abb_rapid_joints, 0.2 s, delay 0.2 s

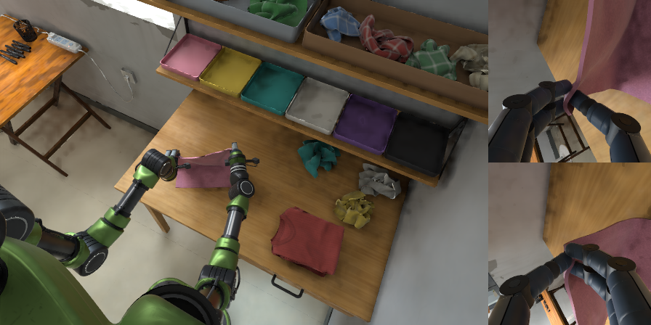R joints -16 16 67 119 -22 61, 720 37 933, 66 47 -59, -49 -34 -80, 0, tips 0 -5 145, 12 4 146, -12 5 147. L joints -6 -1 107 -4 -92 35, 582 232 933, 73 34 -59, -49 -34 -80, 0, tips 0 7 146, 12 -6 147, -12 -5 148. Torso joints 698. Base. Camera 124 -305 2017, 45 22 -86, 46 -89 1
T_ROB_R: MoveAbsJ [-15.9,16.1,66.7,118.9,-22.1,60.8], vmax, fine, tool0;
T_ROB_R: g_MoveTo 0.0;
T_ROB_R: Set_thumb [0.0,-5.3,144.9];
T_ROB_R: Set_index [11.5,4.2,146.2];
T_ROB_R: Set_middle [-11.5,4.9,146.6];
T_ROB_L: MoveAbsJ [-6.3,-0.6,106.7,-3.9,-92.2,34.7], vmax, fine, tool0;
T_ROB_L: g_MoveTo 0.0;
T_ROB_L: Set_thumb [0.0,7.1,145.7];
T_ROB_L: Set_index [11.5,-6.3,147.5];
T_ROB_L: Set_middle [-11.5,-5.4,147.9];
Set_torso [697.5];
Set_base [0.0,0.0,0.0];

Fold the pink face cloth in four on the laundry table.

T_ROB_R: MoveAbsJ [-17.5,24.8,50.6,130.3,-22.9,47.6], vmax, fine, tool0;
T_ROB_R: g_MoveTo 0.2;
T_ROB_R: Set_thumb [0.0,13.3,134.6];
T_ROB_R: Set_index [11.5,-10.5,138.7];
T_ROB_R: Set_middle [-11.5,-9.8,139.4];
T_ROB_L: MoveAbsJ [-2.1,4.3,97.4,-1.5,-89.2,31.1], vmax, fine, tool0;
T_ROB_L: g_MoveTo 0.3;
T_ROB_L: Set_thumb [0.0,-9.5,137.5];
T_ROB_L: Set_index [11.5,8.3,140.6];
T_ROB_L: Set_middle [-11.5,9.2,140.9];
